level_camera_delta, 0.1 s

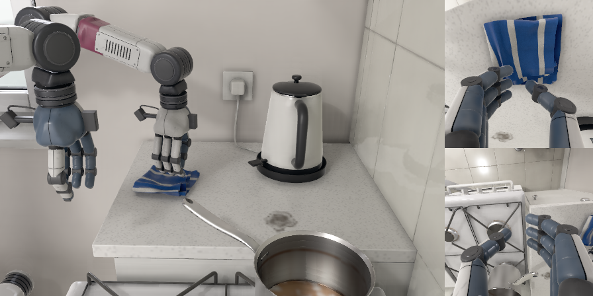R -254 353 624, 1 100 0, 2 0 100, 22, tips 0 -21 145, 23 19 146, 0 19 146, -23 19 147. L -105 444 878, 0 100 0, 38 0 92, 20, tips 0 20 145, 23 -18 147, 0 -18 147, -23 -18 147. Camera 1416, 0 41 91, 100 0 0

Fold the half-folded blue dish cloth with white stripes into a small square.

R500500500500500500499t500499501i500500500m500500500r500500500 L504504495500483500501t500500500i500500500m500500500r500500500
